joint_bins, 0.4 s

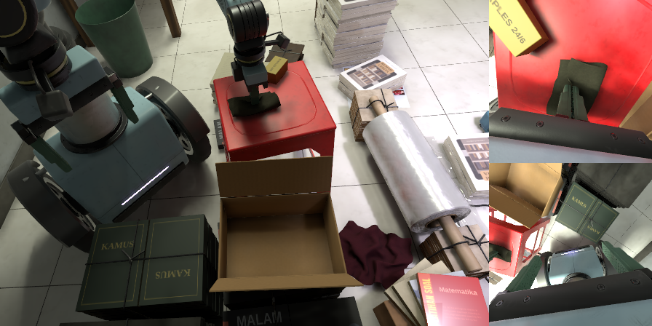R joints 101 19 -111 108 -85 70 -94, 380 -41 652, 0 0 -100, 0 -100 0, 110. L joints 7 43 -26 105 42 -90 86, 345 323 437, 0 -1 -100, 84 -54 1, 2. Torso joints 8. Camera 767 -70 979, -46 35 -82, 72 69 -11

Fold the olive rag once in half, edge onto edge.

128 128 128 128 128 128 128 255 67 149 163 162 133 197 125 0 128
